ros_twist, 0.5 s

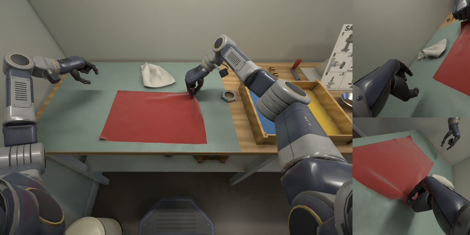R 622 -83 906, 0 -5 -100, -15 99 -5, 0, tips 16 41 123, 16 54 125, 7 45 63, -10 43 56, -22 42 51. L 643 383 983, 28 -20 -94, -77 54 -34, 24, tips 15 -20 124, 15 -74 126, 7 -43 74, -10 -40 66, -21 -39 59. Base. Head 0 55. Camera 107 1 1431, 57 0 -82, 0 -100 0

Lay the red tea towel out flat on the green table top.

right_twist: {linear: {x: 0.003, y: -0.012, z: -0.001}, angular: {x: -0.54, y: -0.03, z: -0.23}}
right_gripper: {position: 0.000}
right_thumb: {thumb_x: 0.000, thumb_y: 0.000, thumb_z: 0.000}
right_index: {index_x: 0.000, index_y: 0.000, index_z: 0.000}
right_middle: {middle_x: 0.000, middle_y: 0.000, middle_z: 0.000}
right_ring: {ring_x: 0.000, ring_y: 0.000, ring_z: 0.000}
right_little: {little_x: 0.000, little_y: 0.000, little_z: 0.000}
left_twist: {linear: {x: 0.000, y: 0.000, z: 0.000}, angular: {x: 0.00, y: 0.00, z: 0.00}}
left_gripper: {position: 0.024}
left_thumb: {thumb_x: 0.000, thumb_y: 0.000, thumb_z: 0.000}
left_index: {index_x: 0.000, index_y: 0.000, index_z: 0.000}
left_middle: {middle_x: 0.000, middle_y: 0.000, middle_z: 0.000}
left_ring: {ring_x: 0.000, ring_y: 0.000, ring_z: 0.000}
left_little: {little_x: 0.000, little_y: 0.000, little_z: 0.000}
cmd_vel: {linear: {x: 0.000, y: 0.000}, angular: {z: 0.000}}
head: {pan: 0.00, tilt: 0.00}
